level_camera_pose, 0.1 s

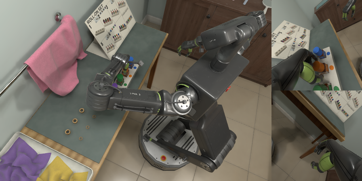R 435 1120 963, 0 100 0, -97 0 25, 33, tips 15 23 124, 23 71 125, 6 71 125, -10 41 66, -21 39 60. L -3 944 689, 0 100 -1, -10 -1 -99, 36, tips 15 -12 124, 15 -82 126, 6 -44 74, -10 -41 66, -21 -39 59. Base. Camera 1836, 5 87 49, 100 -6 0
R609780491500600500403500525033t500500500i500500500m500500500r500500500l500500500 L499736422500600499490499401036t500500500i500500500m500500500r500500500l500500500 B500500500

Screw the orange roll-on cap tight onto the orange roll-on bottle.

Rm500500501l500499500 L499736422500600499516499401036i500499500
